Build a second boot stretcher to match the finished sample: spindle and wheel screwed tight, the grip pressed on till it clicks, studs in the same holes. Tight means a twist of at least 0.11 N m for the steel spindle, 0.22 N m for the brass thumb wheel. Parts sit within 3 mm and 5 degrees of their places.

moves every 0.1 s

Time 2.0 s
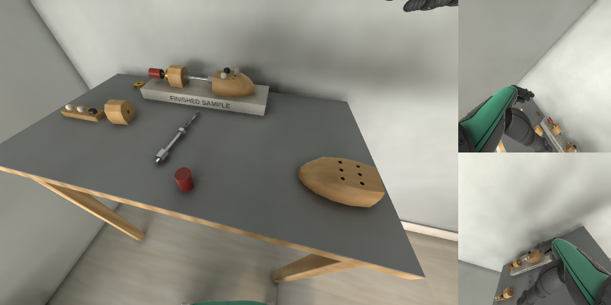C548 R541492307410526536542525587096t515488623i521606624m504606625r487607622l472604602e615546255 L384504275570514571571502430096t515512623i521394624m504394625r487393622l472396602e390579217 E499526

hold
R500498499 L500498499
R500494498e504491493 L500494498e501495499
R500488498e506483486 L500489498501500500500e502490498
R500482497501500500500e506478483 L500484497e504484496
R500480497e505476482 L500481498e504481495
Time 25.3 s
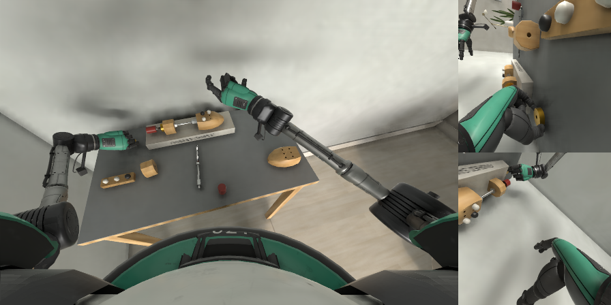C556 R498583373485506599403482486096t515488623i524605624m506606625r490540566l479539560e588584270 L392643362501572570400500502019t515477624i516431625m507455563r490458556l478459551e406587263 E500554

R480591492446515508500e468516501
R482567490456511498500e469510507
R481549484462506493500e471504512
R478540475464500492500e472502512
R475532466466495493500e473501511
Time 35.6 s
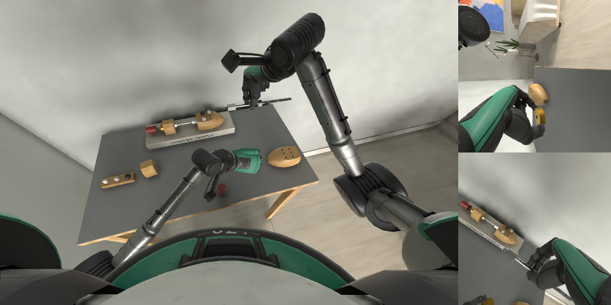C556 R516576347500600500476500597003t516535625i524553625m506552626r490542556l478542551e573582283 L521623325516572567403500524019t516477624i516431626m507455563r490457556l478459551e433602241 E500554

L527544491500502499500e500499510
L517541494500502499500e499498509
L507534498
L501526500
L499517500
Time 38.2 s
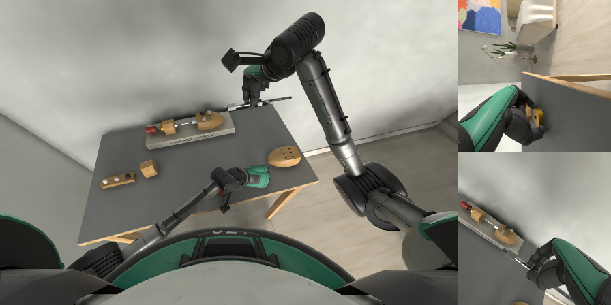C556 R516576347500600500476500597002t516535625i524554626m506552626r490543556l478542551e573582283 L530641322518572567403500526023t513480624i514429625m507455563r490457556l478459551e433602244 E500554

Lt501510500i501487500m500501505r500501502l500500503
Lt501511500i501482499m500501506r500502506l500501503
R501499500 Lt501508500i501484499m500500506r500501504l501502505
R504497501 Li502489499m500500506l500501503
R505495501 Lm500500505r500500502l500500503e495499506
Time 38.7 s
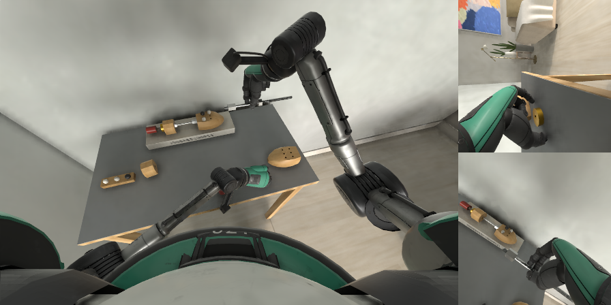C556 R516576347500600500476500597002t516535625i524554626m506552626r490543556l478542551e573582283 L530641322518572567403500526044t514492624i515409625m507456570r490459561l478460556e433602244 E500554

Rt499511496 L500499501i501499500r500500502l500500502e483494522
L499499502i500501500m500500502r500500502e474487536
Li500503500r500500502l501500501e473482542
L498500502i499506501r500500502l501500501e477479542
L499500501500499500500i499506501e481478541
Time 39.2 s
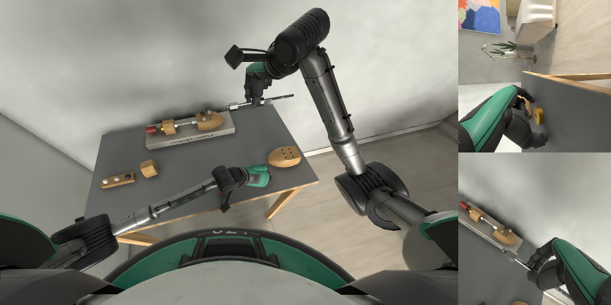C556 R517575348500600500476500597002t515535624i524554626m506552626r490543556l478542551e573581283 L530641322518572567403500526044t515492624i516411625m507456574r490459564l478460558e423595261 E500554

L499499501r500501501e486476539
R501499500 L500499501r500501501l500501501e490475537
L499498502e493473535
L500499501499500499500e496473534
L500499501e500472532
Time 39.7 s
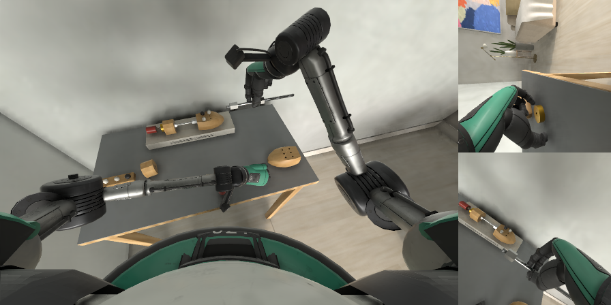C556 R517575348500600500476500597002t515535624i524554626m506552626r490543556l478542551e573581283 L530641322518572567403500526042t514492624i515415625m507456574r490460566l478461560e418582279 E500554

L500499501e503472531
L501498501500500500500e506470530
L501499500e509470528
L501498501e512469526
Le514469525
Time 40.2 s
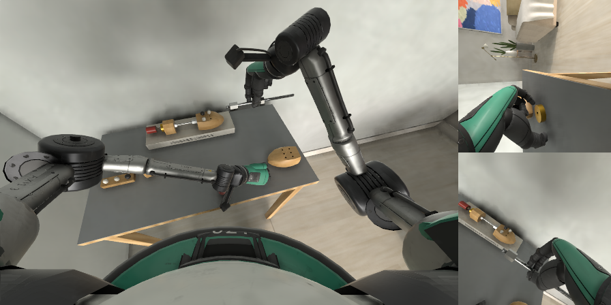C556 R517575348500600500476500597002t515535624i524554626m506552626r490543556l478542551e573581283 L530641322518572567403500526042t514492624i515415625m507456574r490460566l478461560e421568294 E500554

L501498500e517468524
L501498500500499499500e521467522
Rt501511497i498495498m500493496 L502497501e523466519
R502497500 L501489500e516469514
R505495501 L501479500499499499500e504475509
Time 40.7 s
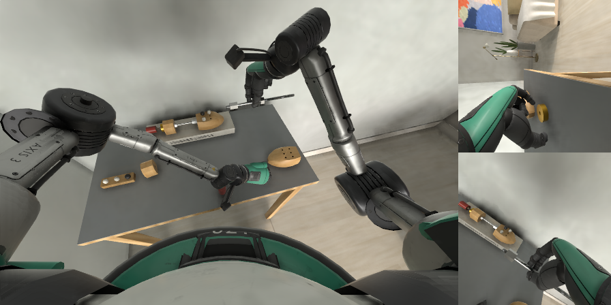C556 R517575348500600500476500597002t515535624i523553625m506552626r490543556l478542551e573581283 L530641323518571568403500526042t515492624i515415625m507456574r490460566l478461560e431551304 E500554

R507493501 L500474500495494494500
R507493501 L500474501490488487500
R506493502 L500477502487484483500
R506493502 L502482504487482482500
R507493502 L506487507487481483500
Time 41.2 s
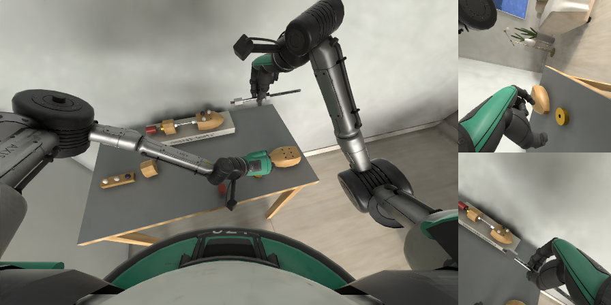C556 R521571349500600500476500597002t516535625i523553625m507551625r490543556l478542551e575580284 L530627323521578559403524503042t515492624i515415625m507456574r490460566l478461560e422553301 E500554

R508494501 L510492509486480483500e496524489
R508494501 L512495510486480484500
R507494502 L511496510486479485500
L510496510486479485500
R501498500 L510496509486479486500
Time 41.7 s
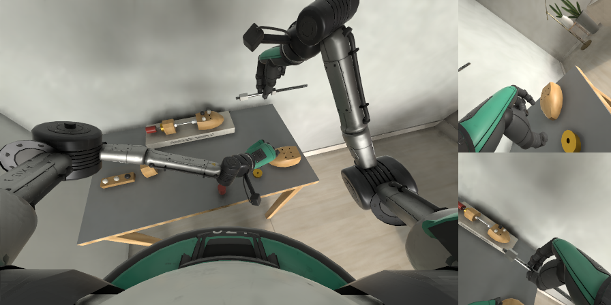C556 R524568349500600500476500597002t516535625i523553625m507551625r490543556l478542551e576579285 L535624327525585546417543465042t515492624i515415625m507456574r490460566l478461560e422565296 E500554

L510495509485479487500e512517493
L510494509485478487500e515514495
L511494509485478488500
L511494509485478489500
L510493510484478490500
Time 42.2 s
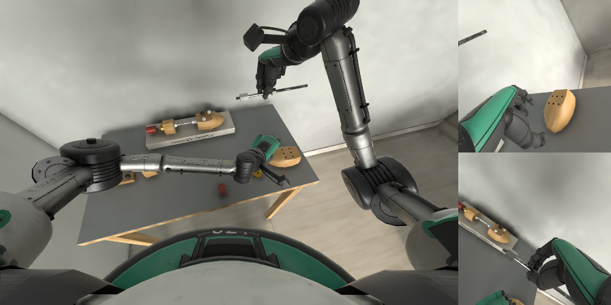C556 R524569349500600500476500597002t516535625i523553625m507551625r490543556l478542551e576579285 L542621332531590530453542422042t515492624i515415625m507456574r490460566l478461560e430573292 E500554

L510493510484477491500
L511492510484477492500e526506498
Rt499511496i500496498m499495497 L511492510484477493500
R500499500 L512492511483477494500
L513494511483478494500
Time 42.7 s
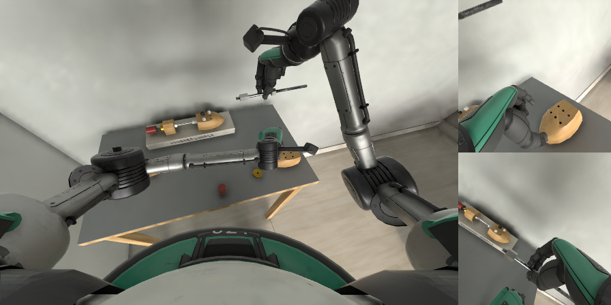C556 R524569349500600500476500597002t515535624i524554625m506552625r490543556l478542551e576579285 L547618337534593515495518402042t515492624i515415625m507456574r490460566l478461560e443577291 E500554

L513502509486481495500
L511513506489485497500e527498499
L507512503493491499500e517496502
Le506497502
L500500500
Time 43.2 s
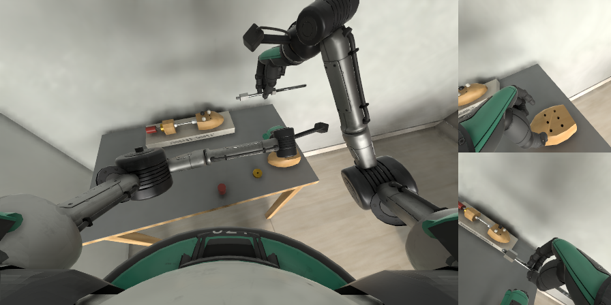C556 R524569349500600500476500597002t515535624i524553625m506552625r490543556l478542551e576579285 L552621340537593506517499401042t515492624i515415625m507456574r490460566l478461560e454577290 E500554

hold
hold
hold
R500499499
L501500499
hold
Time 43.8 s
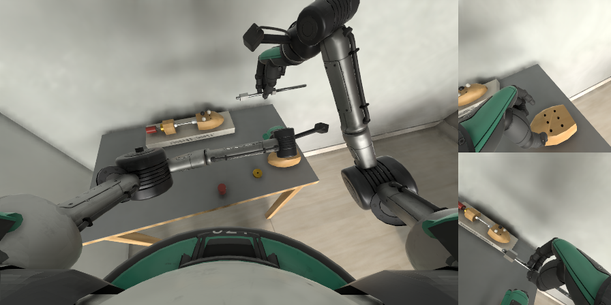C556 R524568349500600500476500597002t515535624i524553625m506552625r490543556l478542551e576579285 L553621340537593506517500401042t515492624i515415625m507456574r490460566l478461560e454577290 E500554

R500500499 L500500499
hold
hold
Li500499500
Lt500504501i502494501m499500510
Lt500511501i505487501m498489532
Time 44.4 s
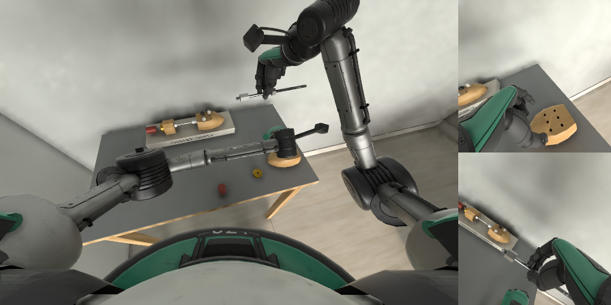C556 R524569349500600500476500597002t515535624i524553625m506552625r490543556l478542551e576579285 L552621340537593506517500401046t514495625i516410626m506457580r490460566l478461560e454577290 E500554

Lt501517499i506484499m499460547
Lt501515498i507487498m500447539
Lm502454518
Rt501511497i499496499 Lm501471503
hold
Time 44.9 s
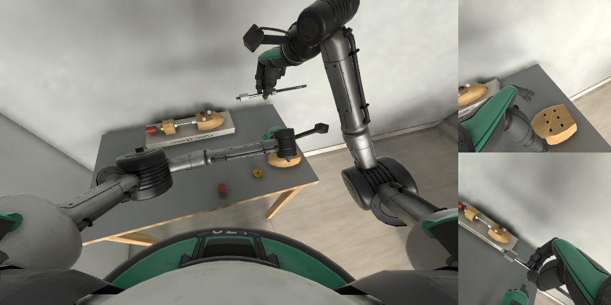C556 R524569349500600500476500597003t515535624i524554625m506552625r490543556l478542551e576579285 L552621340537593506517500401096t515512623i524394624m506397626r490460566l478461560e454577290 E500554

hold
Lm500498500
L500500500
L505509499e504495503
L511521498500501500500e510494502
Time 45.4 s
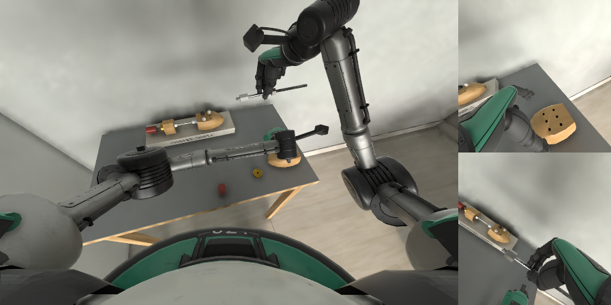C556 R524569349500600500476500597003t516535624i524554625m506552625r490543556l478542551e576579285 L554624339537593506517500401096t515512623i524394624m506394626r490460566l478461560e455576291 E500554

L514529499501502500500e515499497
R500499500 L514531499e517503493
L511527500500501500500e516504492
L508521500e514503492
L505512500
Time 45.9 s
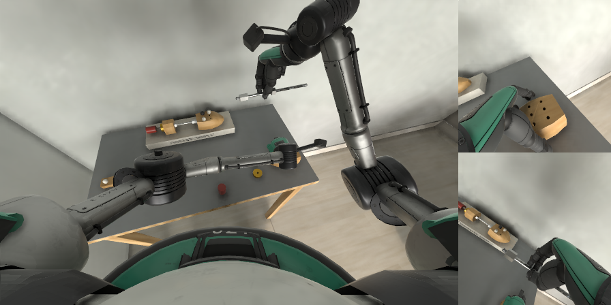C556 R524568349500600500476500597002t516535624i524554625m506552625r490543556l478542551e576579285 L560637339537593505514500401096t515512623i524394624m506394626r490460566l478461560e463577288 E500554

hold
L500500500
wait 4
Lt500491501i500504501m500505500
Li500505501
Lt500492501i500505501
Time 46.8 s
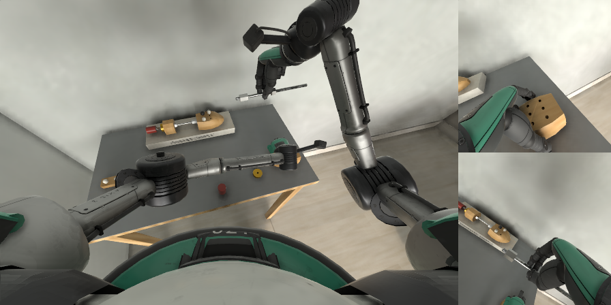C556 R524569349500600500476500597002t516535624i524554625m506552625r490543556l478542551e576579285 L560638339537593505515500401092t516505624i524398625m506397625r490460566l478461560e464577287 E500554

Lt499494500i500505500m500504500
Lt500494500i500505500m500505500
hold
Lt500499500i500504500m500505500
Li500504500m500505500
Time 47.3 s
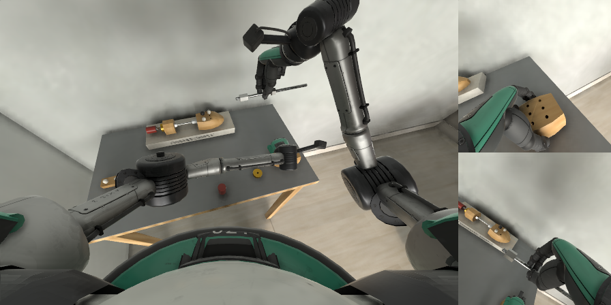C556 R524569349500600500476500597002t516535624i524554625m506552625r490543556l478542551e576579285 L560638339537593505515500401081t515500624i524405625m506404625r490460566l478461560e464577287 E500554

Li500499500
Lt500483501i500505501m500505500r500500499l501500499
Lt501465498i499514501m500513499r500500497l501500498
Lt503451491i498523500m500521497l501500497
Lt503452491i498523500m500522497r500500497
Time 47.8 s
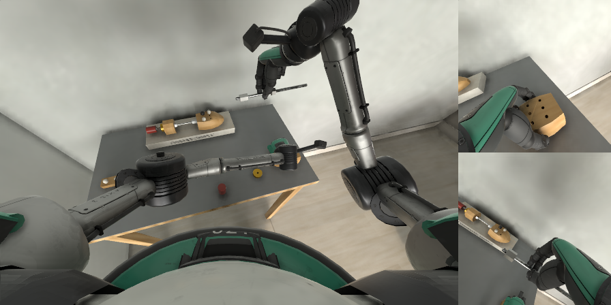C556 R524568349500600500476500597002t516535624i524554625m506552625r490543556l478542551e576579285 L560638339537593505514500401076t515497625i524406626m506405625r490460563l479461557e464577287 E500554

L500497500i498524499m500523497r500500497l501500497
L500489501
L499479501r500500497l501499498
L493471500i499524500r500499497l500500498
L480473500500499499500
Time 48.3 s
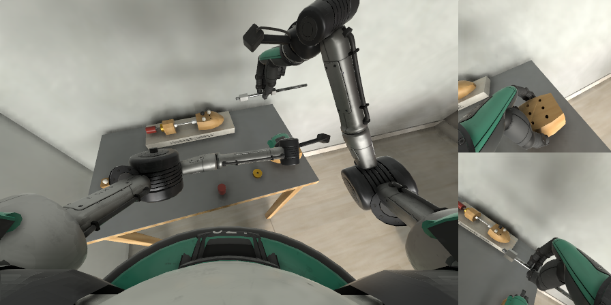C556 R524569349500600500476500597002t516535624i524554625m506552625r490543556l478542551e576579285 L558629339537593506515500401076t515496625i524406626m506405625r490460559l479461554e461576289 E500554

L462485500r500499497l500500498e459501509
L446497501500498500500e447502506
L438502501e442502501
L436501501500498500500r500499499l500499499e441501496
L436500501500497500500e442498492
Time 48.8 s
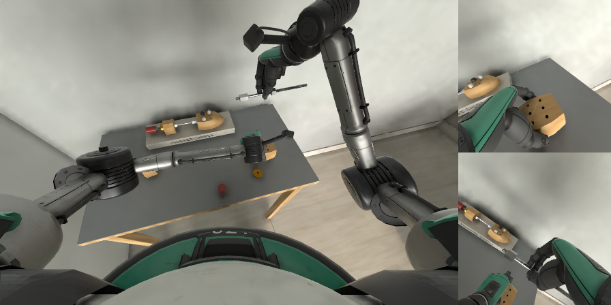C556 R524569349500600500476500597002t516535624i524554625m506552625r490543556l478542551e576579285 L530628340537593507518501402076t515496625i524406626m506405625r490459557l479460552e435577291 E500554

L436500501499497500500e444494489
L436500501499498500500r499499499l500499499e445491486
L436499501500498500500e447488482
L436498501500497500500e449485480
R500502499501500500500t500510497i499494498m500495498 L437496501e452481478
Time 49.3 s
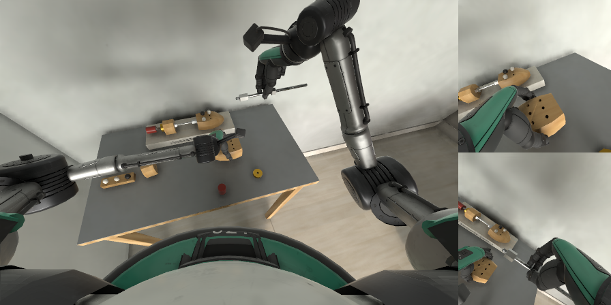C556 R524568349500600500476500597002t515535624i524554625m506552625r490543556l478542551e576579285 L497628342537593509523500403076t515496625i524406626m506405625r490458556l478459551e407572283 E500554

R499512499502500500500 L440498500499498501500e457480477
R499521500505499501500 L449503500e467483479
R499531500507499502500 L468516500500499500500e483494485
R499540501510499503500 L485525499e496504492
R499548501513499504500 L496524499
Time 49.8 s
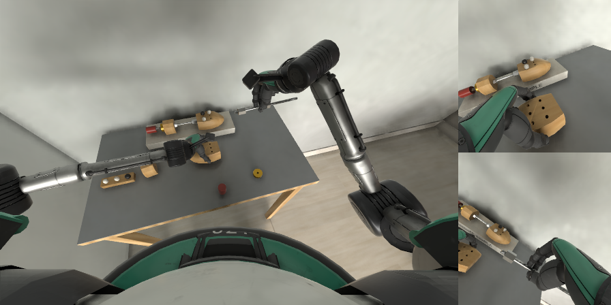C556 R523584350497599512474487596002t515535624i524553625m507552626r490543556l478542551e580586274 L479635342537593509525500403076t515496625i524406626m506405625r490458556l478459551e393566274 E500554

R499553501516499504500 L499517500
R498556500518499505500 L500508500
R498557500519499505500
R498558500519499505500 L500499499
R498558501519499504500
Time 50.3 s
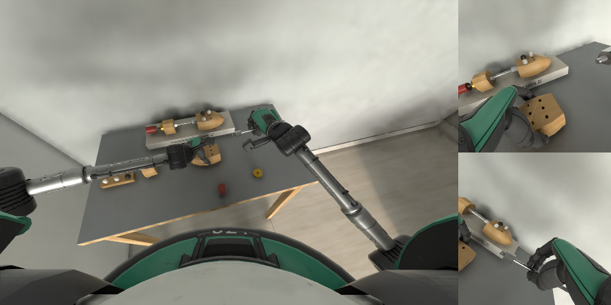C556 R522613352489590542474457586002t515535624i524553625m507552626r490543556l478542551e586595247 L478638342536593509525500403076t515496625i524406626m506405625r490458556l478459551e394568273 E500554

R498557502517499504500
R497553501515499503500
R493545499512499502500
R488535497508500502500
R486525496504500501500
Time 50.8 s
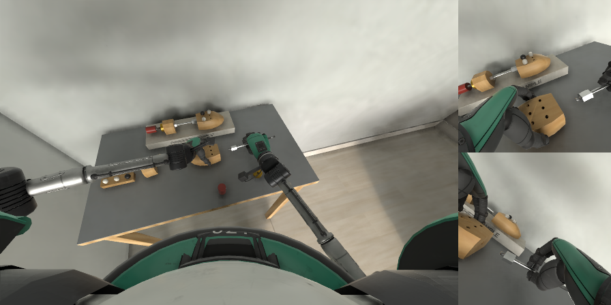C556 R518636352484579559475439575002t515535624i524553625m507552626r490543556l478542551e571601231 L478638342536593509525500403076t515496625i524406626m506405625r490458556l478459551e394568273 E500554

R488516496502500500500
R494508498t502511497i498496498m499494497
hold
hold
hold
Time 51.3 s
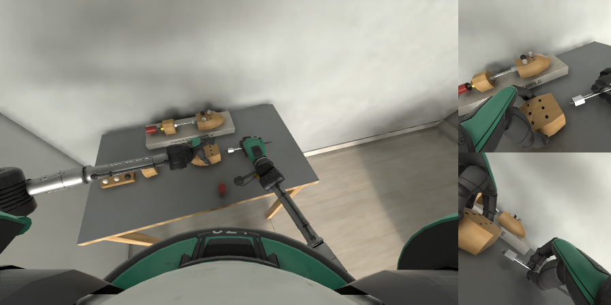C556 R516639352485578560475438574002t516535624i523553625m507552625r490543556l478542551e565602229 L478638342536593509525500403076t515496625i524406626m506405625r490458556l478459551e394568273 E500554

hold
hold
L500501500
L500502500
hold
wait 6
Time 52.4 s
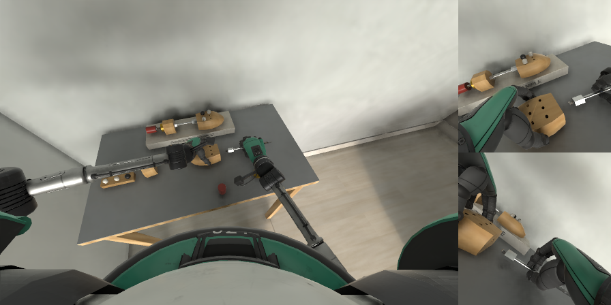C556 R516639352485578560475438574002t516535624i523553625m507552625r490543556l478542551e565602229 L478638342537593509525500403076t515496625i524406626m506405625r490458556l478459551e394568273 E500554

R496500501499498502500
R493500502499496504500
R492500503499495505500
R492501502499495504500
R491501502498495504500
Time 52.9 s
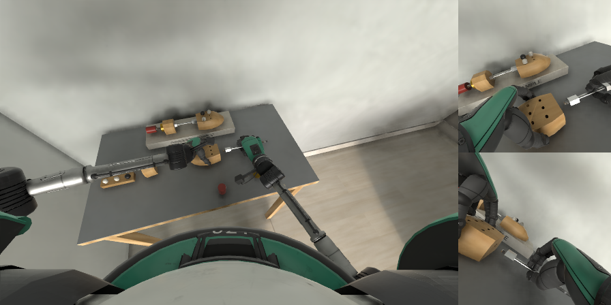C556 R513640353477578558474438574002t516535624i523553625m507552625r490543556l478542551e569601234 L478638342537593509525500403076t515496625i524406626m506405625r490458556l478459551e394568273 E500554

R492501502498495504500
R495500502
R499500501500499501500
Rt501511497i500496499
hold
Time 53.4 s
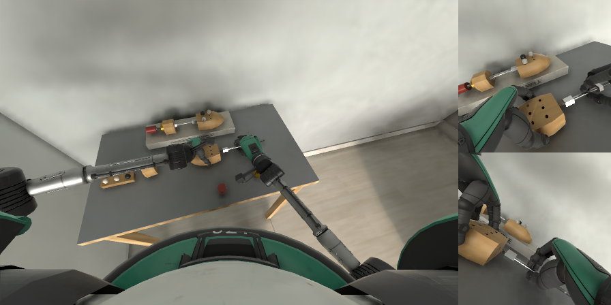C556 R510640353471578556473438573002t516535625i523553625m507552625r490543556l478542551e572601237 L478638342537593509525500403076t516496625i524406626m506405625r490458556l478459551e394568273 E500554

Lt504454490m499524497r500499500l500499500
hold
hold
hold
hold
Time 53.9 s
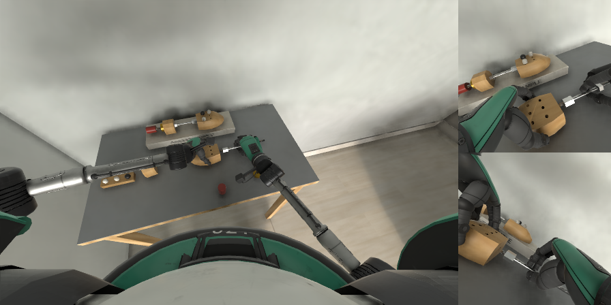C556 R510640353471578556473438573002t516535625i524553625m507552625r490543556l478542551e572601237 L478638342537593509525500403076t516496625i524406626m506405625r490457556l478458551e394568273 E500554

R498499499500499501500
R496498499499499502500
R496498499
R496499499
R496500499
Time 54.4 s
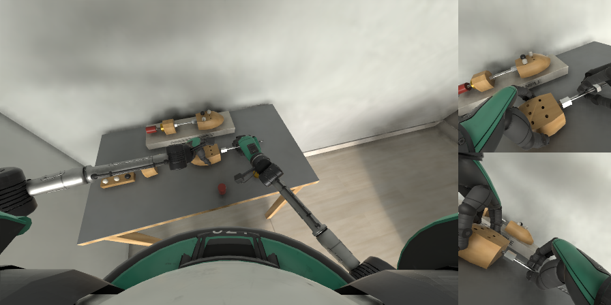C556 R508640353469578555473438574002t516535625i524553625m507552625r490543556l478542551e572601237 L478638342537593509524500403076t516496625i524406626m506405625r490457556l478458551e394568273 E500554

R496499499
R497499499
R497499499
R498500499 Lt502455491
hold
hold
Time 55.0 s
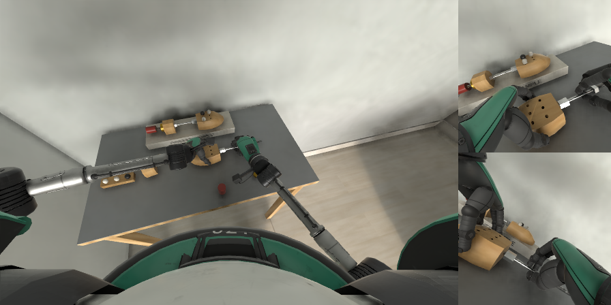C556 R507640353470578555473438574002t515535625i524553625m507552625r490543556l478542551e570601237 L478638342537593509525500403076t516496625i524406626m506405625r490457556l478458551e394568273 E500554

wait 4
Rt501506499i499498500m499497499
R500499500t501500500i500499500m500499500
Rt500499500i500501500m500501500
R500500500t500499499i500502499m500502499
Rt500499499i500503499m500503499
Rt500498500i500503500m500503500
